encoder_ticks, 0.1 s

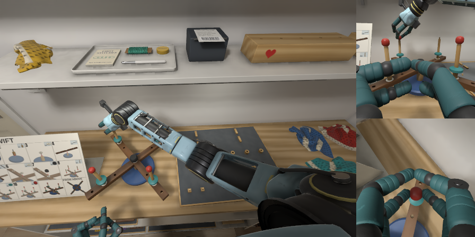R joints 45 -7 -36 61 20 -55 91, 666 71 223, 60 42 -68, 57 -82 0, 0, tips 19 -8 128, 19 5 127, -19 16 131, -19 -15 131. L joints -51 20 -13 115 -2 38 95, 320 135 192, 89 -43 16, -43 -90 0, 0, tips 1 0 133, 19 -13 105, -19 -13 106, -19 13 105. Torso joints 823. Base. Head -24 46. Camera 126 -32 724, 64 -28 -72, -41 -91 0
2563,1971,1642,2741,2279,1426,3080,0,19,-8,128,19,5,127,-19,16,131,-19,-15,131,1470,2278,1901,3361,2022,2476,3124,0,1,0,133,19,-13,105,-19,-13,106,-19,13,105,823,0,0,2048,1774,2569

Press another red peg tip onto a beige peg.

2561,1972,1638,2731,2281,1438,3079,0,19,-5,127,19,2,125,-19,-2,124,-19,2,123,1470,2278,1901,3361,2022,2476,3124,0,1,-1,132,19,-13,105,-19,-13,106,-19,13,106,823,0,0,2048,1775,2569
